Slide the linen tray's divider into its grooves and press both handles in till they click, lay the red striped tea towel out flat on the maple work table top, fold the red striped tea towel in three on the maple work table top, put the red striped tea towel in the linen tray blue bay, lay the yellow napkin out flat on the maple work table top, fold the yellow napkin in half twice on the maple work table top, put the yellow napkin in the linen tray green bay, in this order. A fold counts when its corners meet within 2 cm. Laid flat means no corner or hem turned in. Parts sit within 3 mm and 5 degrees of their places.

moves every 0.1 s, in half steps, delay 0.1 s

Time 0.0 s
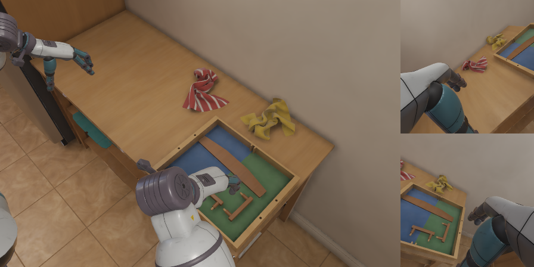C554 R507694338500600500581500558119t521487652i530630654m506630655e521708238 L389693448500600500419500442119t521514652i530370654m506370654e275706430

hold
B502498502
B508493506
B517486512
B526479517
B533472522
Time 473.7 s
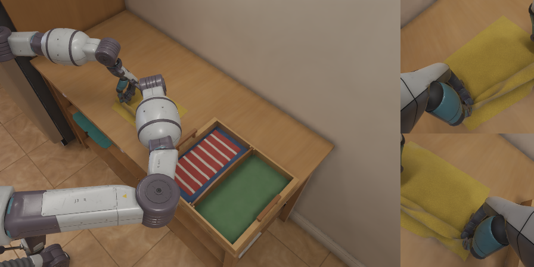C554 R453768451465587464560550562000t521555651i531569654m506567652e473700340 L412767491466587464440450437000t522445651i531430654m505434653e299703505

hold
hold
hold
R499498498503500497500 L499500498502500499500t502485494m501503498
R499498498507500495500t503513495i498487495m500498499 L497500497507500495500t502492497i499510496m501500499
R496500495511500489500t501497500i498498498m500504501 L494500496511500489500t500505501i499501499m500494501
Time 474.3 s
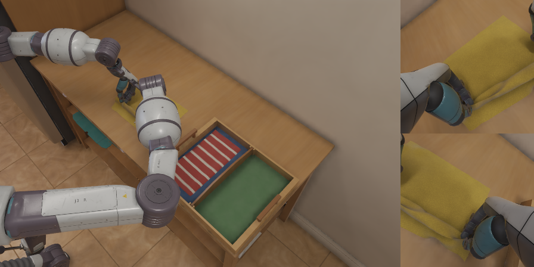C554 R453767451466587465561549563000t521555651i531569654m506567652e473700340 L412767491466587464440451437000t522445651i531430654m506434653e299703505

R495502493516500485500t501491502i499501500m500503502 L493502494516500485500t500509503i499499500m500495502
R495502493519500482500t501486503i499505500m500507502 L491502495519500482500t500514503i499495500m500492502
R496502495520500481500t502482503i500510501m500509502 L494502496520500481500t500516502i500490500m500492501e463498504
R496502495520500481500t500485501i500512500m500511500 L495502498520500481500t500514500i500489500m500490500
R496502495522500480500i500509500m500509500e503500464 L495502498522500480500i500491500m500491500
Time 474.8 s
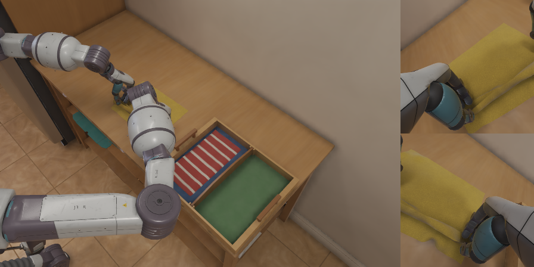C554 R452768451481596479567528569021t522537654i530578655m506578655e474701331 L411768490481596480434472430020t521463653i530422654m506422655e290704506

R498500494522500480500 L492502497522500478500
R497500493522500478500 L495500498522500478500t500502500
R496502491522500478500 L494504496522500480500
R495504493522500480500 L495502498522500480500
R497502493522500480500 L494502496522500478500
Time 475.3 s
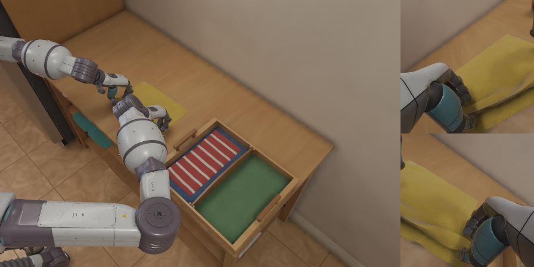C554 R452768450498600498569502572030t521533653i530583654m506583655e474704322 L410768490498600499431498428030t521467653i530417654m506416655e282706506

R496504491522500480500 L492502497522500478500
R495504493522500478500e498516473 L490504496520500481500
R495504493520500479500 L490506496520500481500e473516496
R495506493519500482500 L491508495519500482500
R495508493517500484500 L494508496517500483500
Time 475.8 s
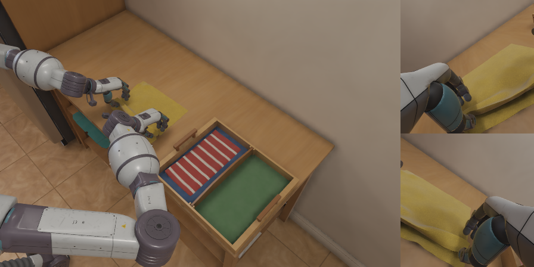C554 R452769449514598515568480571030t521533653i530583654m506583655e474707317 L409769490514598515433520429031t521467653i530417654m506416655e275710504

R496510495514500488500 L496510495514500486500
R497512497513500488500 L496512495513500488500
R499512498509500490500 L497512497510500492500
R499510498506500493500 L498508501507500495500
hold
